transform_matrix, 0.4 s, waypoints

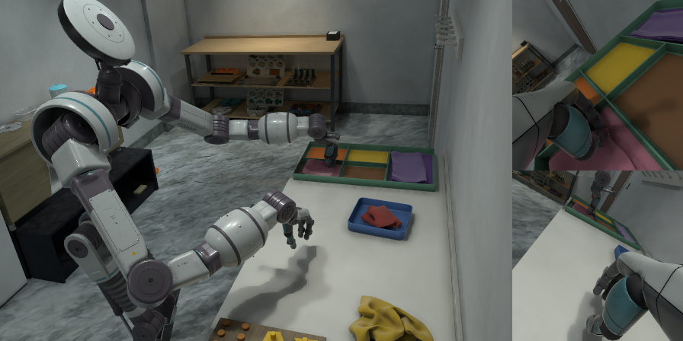R 647 21 68, 4 8 -100, 42 90 8, 41, tips 21 27 153, 30 88 155, 6 88 155. L 715 684 28, -3 -8 -100, -31 -95 8, 1, tips 23 -52 148, 30 -71 151, 6 -75 151. Base. Camera 842 -1306 1024, -21 87 -45, 98 20 -7
right matrix: -0.907 0.421 0.036 0.647 0.422 0.903 0.075 0.021 -0.001 0.083 -0.997 0.068; gripper: 0.041; thumb: 0.021 0.027 0.153; index: 0.030 0.088 0.155; middle: 0.006 0.088 0.155
left matrix: 0.950 -0.310 -0.025 0.715 -0.311 -0.947 -0.075 0.684 -0.001 0.080 -0.997 0.028; gripper: 0.001; thumb: 0.023 -0.052 0.148; index: 0.030 -0.071 0.151; middle: 0.006 -0.075 0.151
base: 0.000 0.000 0.000

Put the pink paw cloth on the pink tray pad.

right thumb: 0.021 0.028 0.153
left matrix: 0.950 -0.309 -0.034 0.716 -0.311 -0.946 -0.089 0.688 -0.004 0.095 -0.995 0.029; gripper: 0.000; thumb: 0.024 -0.061 0.146; index: 0.030 -0.063 0.150; middle: 0.006 -0.071 0.152
